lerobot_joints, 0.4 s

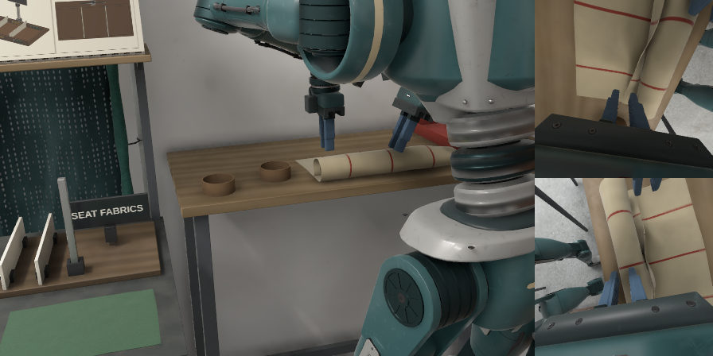R joints 90 51 -115 123 -102 45 -6, 368 -112 65, 8 40 -91, 98 -19 0, 18. L joints 93 12 -112 86 -84 68 -28, 458 13 65, -1 -2 -100, -98 18 1, 18. Torso joints 447. Base. Camera -662 630 427, 87 -36 -33, -40 -92 -4
{"right_j1.pos": 89.8, "right_j2.pos": 51.4, "right_j3.pos": -114.5, "right_j4.pos": 123.1, "right_j5.pos": -101.6, "right_j6.pos": 45.4, "right_j7.pos": -6.4, "right_grip.pos": 17, "left_j1.pos": 92.9, "left_j2.pos": 12.4, "left_j3.pos": -112.4, "left_j4.pos": 86.0, "left_j5.pos": -84.2, "left_j6.pos": 67.5, "left_j7.pos": -28.4, "left_grip.pos": 16, "t1.pos": 447.1, "forward.pos": 0.0, "left.pos": 0.0, "turn_left.pos": 0.0}

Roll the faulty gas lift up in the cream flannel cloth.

{"right_j1.pos": 90.5, "right_j2.pos": 48.7, "right_j3.pos": -114.2, "right_j4.pos": 113.0, "right_j5.pos": -91.5, "right_j6.pos": 45.2, "right_j7.pos": -17.4, "right_grip.pos": 16, "left_j1.pos": 88.2, "left_j2.pos": 23.6, "left_j3.pos": -107.1, "left_j4.pos": 100.6, "left_j5.pos": -84.5, "left_j6.pos": 53.6, "left_j7.pos": -27.2, "left_grip.pos": 16, "t1.pos": 444.8, "forward.pos": 0.1, "left.pos": -0.1, "turn_left.pos": 0.0}
